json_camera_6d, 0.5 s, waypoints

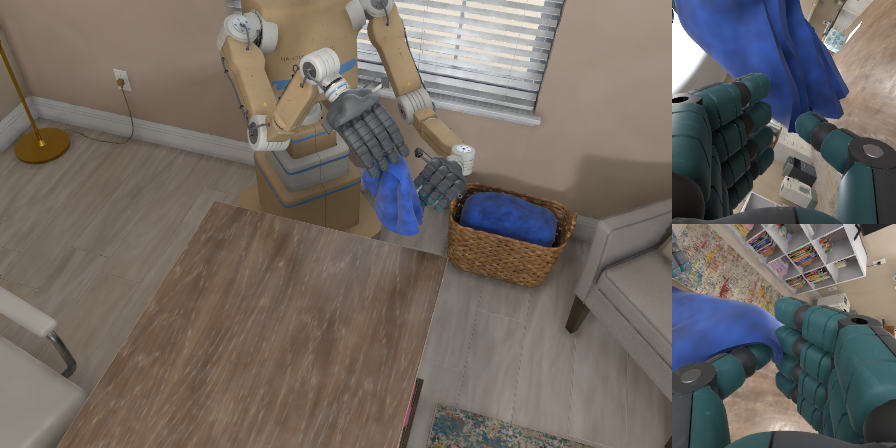R 116 -154 1495, 58 81 -3, 1 -5 -100, 0, tips 0 -24 177, 43 2 183, 14 2 183, -14 2 183, -43 2 183. L 233 -64 1700, -52 47 -71, -45 56 69, 23, tips 0 26 180, 43 -23 184, 14 -23 184, -14 -23 184, -43 -23 184. Camera 2145, 0 -68 -73
{"right": {"position": [0.116, -0.154, 1.495], "rotation": [0.814, -0.579, 0.040, 0.013, -0.050, -0.999], "gripper": 0.000, "thumb": [0.000, -0.024, 0.177], "index": [0.043, 0.002, 0.183], "middle": [0.014, 0.002, 0.183], "ring": [-0.014, 0.002, 0.183], "little": [-0.043, 0.002, 0.183]}, "left": {"position": [0.233, -0.064, 1.700], "rotation": [-0.727, -0.682, 0.082, -0.449, 0.562, 0.695], "gripper": 0.023, "thumb": [0.000, 0.026, 0.180], "index": [0.043, -0.023, 0.184], "middle": [0.014, -0.023, 0.184], "ring": [-0.014, -0.023, 0.184], "little": [-0.043, -0.023, 0.184]}}

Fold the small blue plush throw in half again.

{"right": {"position": [0.117, -0.154, 1.496], "rotation": [0.814, -0.579, 0.038, 0.012, -0.049, -0.999], "gripper": 0.000, "thumb": [0.000, -0.008, 0.171], "index": [0.043, -0.007, 0.179], "middle": [0.014, -0.007, 0.179], "ring": [-0.014, -0.007, 0.179], "little": [-0.043, -0.007, 0.179]}, "left": {"position": [0.231, -0.061, 1.694], "rotation": [-0.726, -0.682, 0.084, -0.448, 0.562, 0.695], "gripper": 0.023, "thumb": [0.000, 0.027, 0.180], "index": [0.043, -0.023, 0.183], "middle": [0.014, -0.023, 0.183], "ring": [-0.014, -0.023, 0.183], "little": [-0.043, -0.023, 0.183]}}
